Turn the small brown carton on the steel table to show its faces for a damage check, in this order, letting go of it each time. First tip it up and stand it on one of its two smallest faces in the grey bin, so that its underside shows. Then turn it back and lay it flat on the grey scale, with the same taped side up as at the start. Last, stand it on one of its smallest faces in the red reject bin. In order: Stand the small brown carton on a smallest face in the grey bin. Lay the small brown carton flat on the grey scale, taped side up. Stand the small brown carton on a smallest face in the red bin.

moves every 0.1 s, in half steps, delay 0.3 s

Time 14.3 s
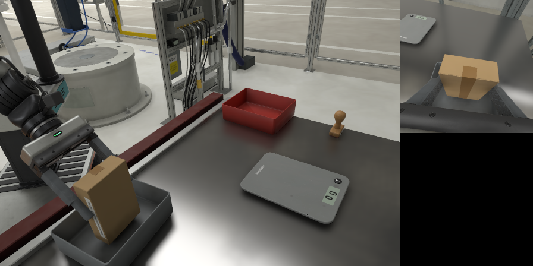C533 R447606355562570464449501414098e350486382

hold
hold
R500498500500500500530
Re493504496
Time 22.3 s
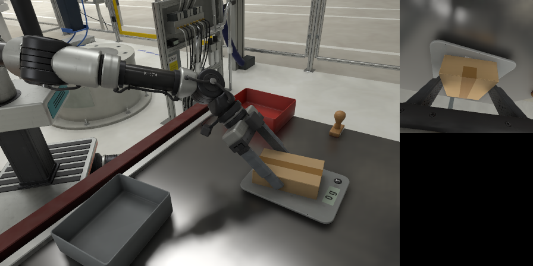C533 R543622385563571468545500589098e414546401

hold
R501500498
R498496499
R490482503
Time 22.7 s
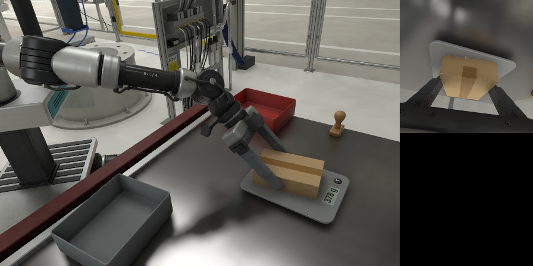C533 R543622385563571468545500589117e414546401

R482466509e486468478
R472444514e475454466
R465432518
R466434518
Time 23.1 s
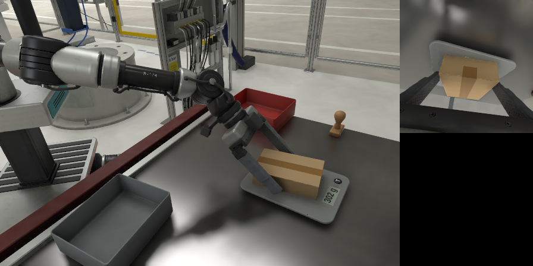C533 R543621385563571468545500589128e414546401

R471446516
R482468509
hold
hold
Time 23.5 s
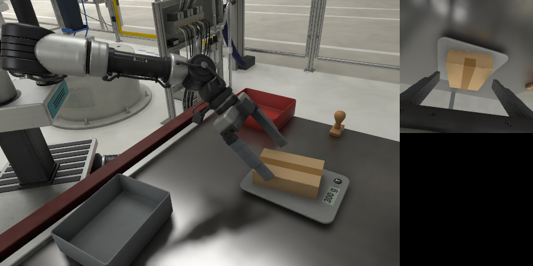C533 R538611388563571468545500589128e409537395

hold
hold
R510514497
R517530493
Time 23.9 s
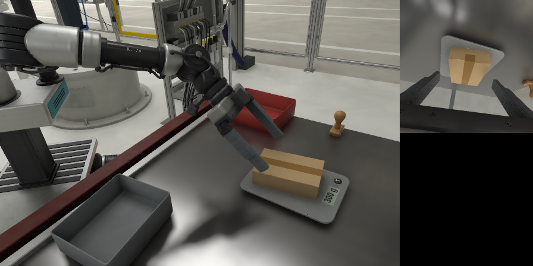C533 R535607389563571468545500589128e408533394

R527550490
R530558485
R530556487
R527548488
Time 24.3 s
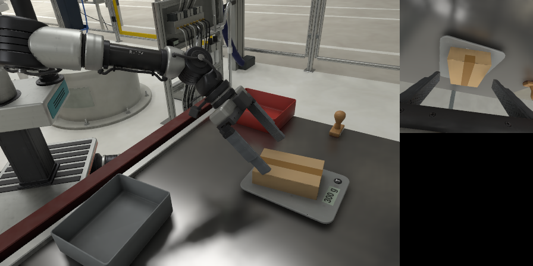C533 R538611388563571468545500589128e409537395

R522536491
R516528491
R508518494
hold
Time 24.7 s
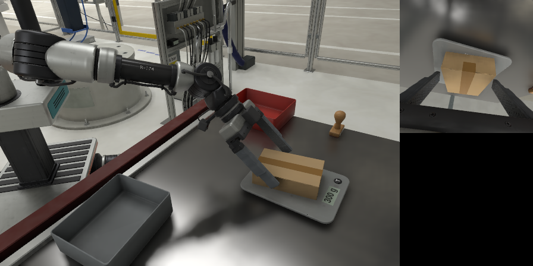C533 R542619386563571468545500589128e413544400

hold
R502502501498500499460
R500500500500500500460
R500500500500500500460
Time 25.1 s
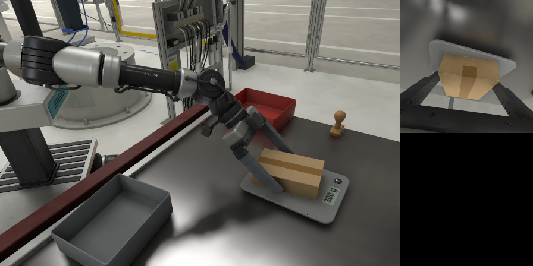C533 R543622385563571468545500589128e414546402

R500500500500500500460
R500498500500500500490
R500486500500500500490
R500470500500500500490
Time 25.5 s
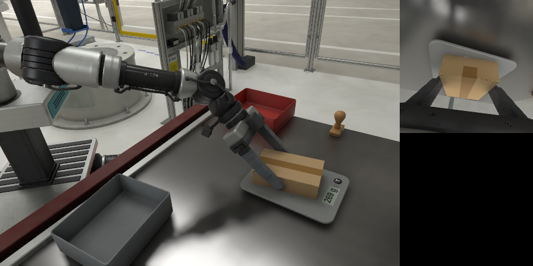C533 R543622385563571468545500589098e414546402

R502450501e496480492
R500438500
R500440500
R500452500
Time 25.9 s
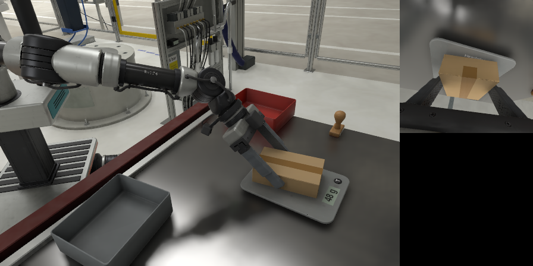C533 R543618385563571468545500589098e414544401

R500468500
hold
hold
hold
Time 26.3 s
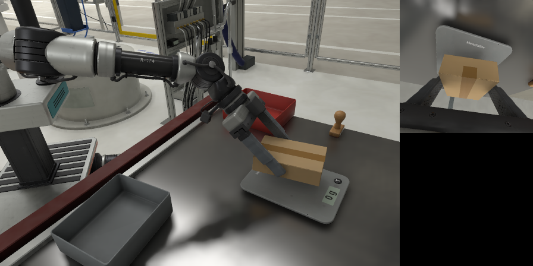C533 R543611385563571468545500589098e413541400

hold
R501492522506502496500
R501484547513506494500
R502466581523512489500
R503448604533518484500e497468501
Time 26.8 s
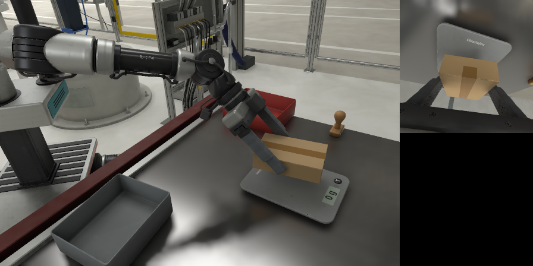C533 R543610385563571468545500589098e413540400

R504430626546524482500e497464503
R504422637556528479500e497466503
R506416645566532480500e498470506
R504420649574536481500e500480506
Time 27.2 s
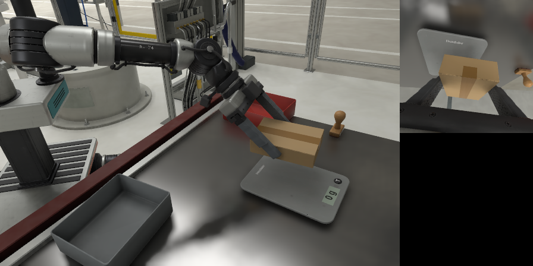C533 R544603401566571474553481583098e413535400

R504424649584540484500
R503434647590542488500
R503448642595546494500
R501464635599548500500e514522513
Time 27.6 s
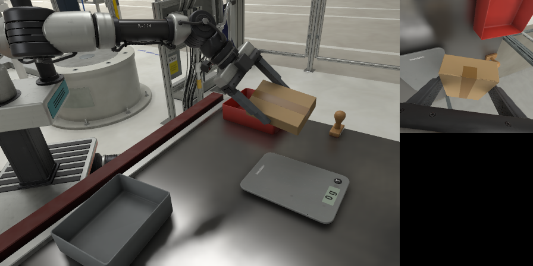C533 R544591421569571487562451561098e413532401

R501484627601548509500e518538517
R501500616600548515500e518548517
R499520603600550523500e519556519
R498534592597550531500
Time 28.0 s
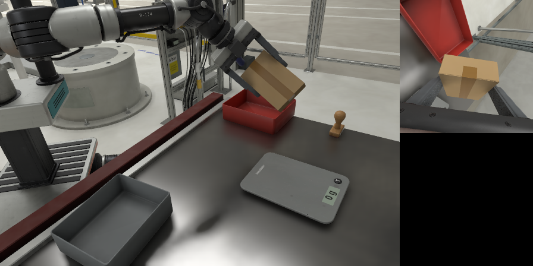C533 R544583444570571507571430510098e414532404

R495554583593550538500
R497568571587548542500
R496580556574542542500
R497582541561534538500e513566532
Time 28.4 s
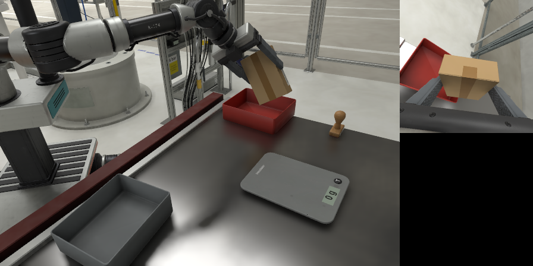C533 R544587461564571528574451454098e417540407

R497574527538522525500e508556526
R497562514
R498546506
R499534502
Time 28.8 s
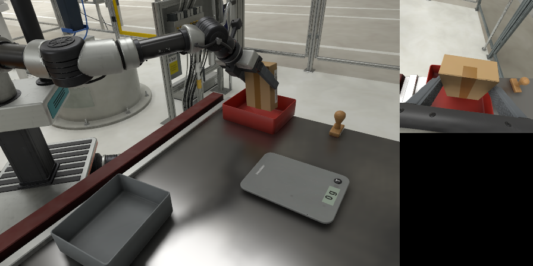C533 R544601471555570545565497424098e420553413

R498522499
R500510500
hold
R501498498502500501500
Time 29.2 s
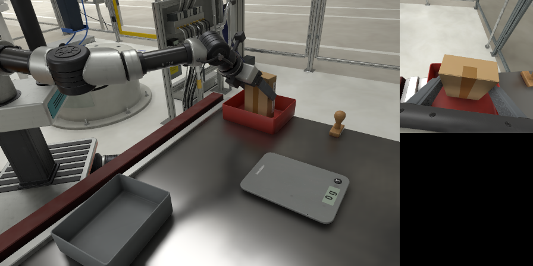C533 R543608472555570545564500423098e420556414

hold
hold
hold
R500498500500500500530
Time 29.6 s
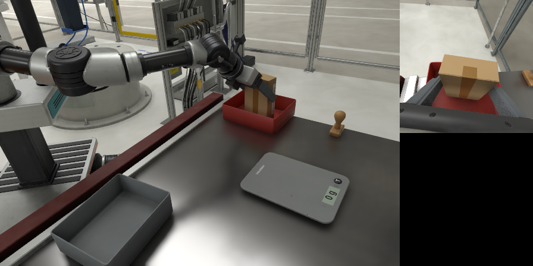C533 R543609472554570546564500423098e420557415

R500496500
hold
R498496499
R492484493
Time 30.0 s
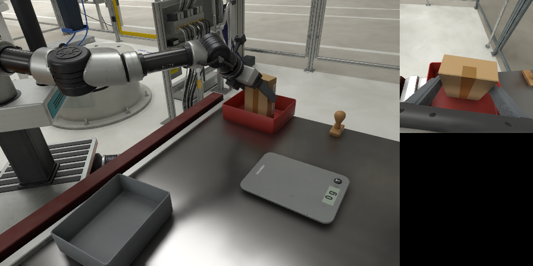C533 R544608472555570546564500423123e420557415

R482466485
R468442475
R458422467e468462432
R451404458e465458429
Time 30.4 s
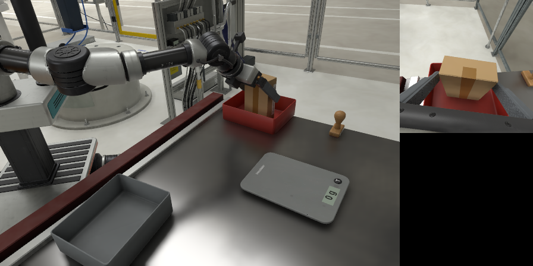C533 R543606471555570546564500423128e419556413

R446398454e459456427
R445396456e462454437
R448406459
R458422469
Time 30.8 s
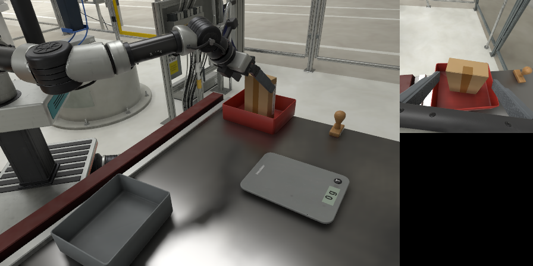C533 R536594466555570546564500423128e416551404

R470442475
R483468488
R494484494
hold
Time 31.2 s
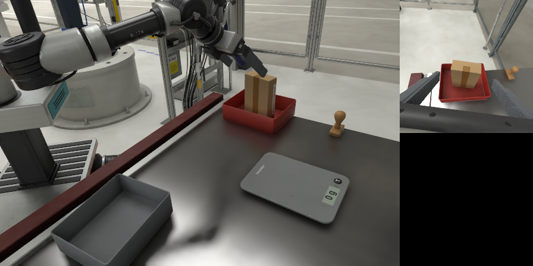C533 R528578459555570546564500423128e409542393

hold
hold
hold
hold
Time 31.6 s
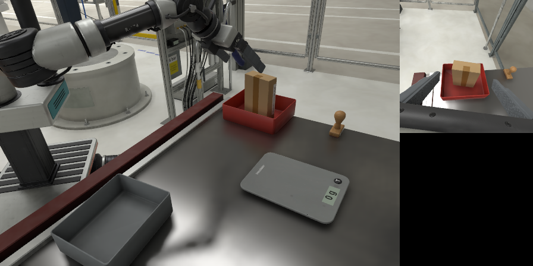C533 R527576458555570546564500423128e408541393

hold
hold
hold
hold
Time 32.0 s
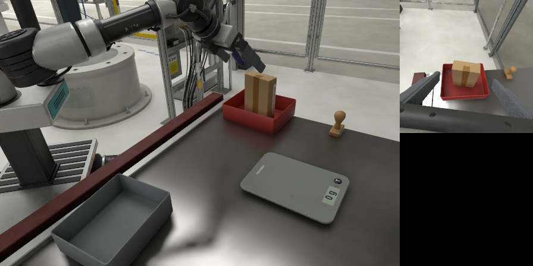C533 R527576458554570546564500423128e408541393

hold
hold
hold
hold
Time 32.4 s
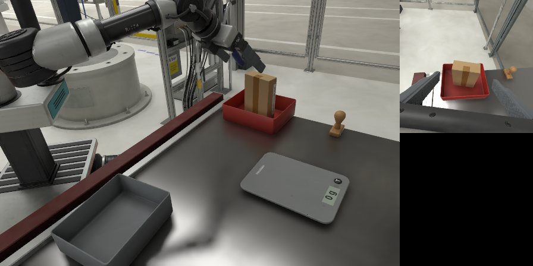C533 R527576458554570546564500423128e408541393

done
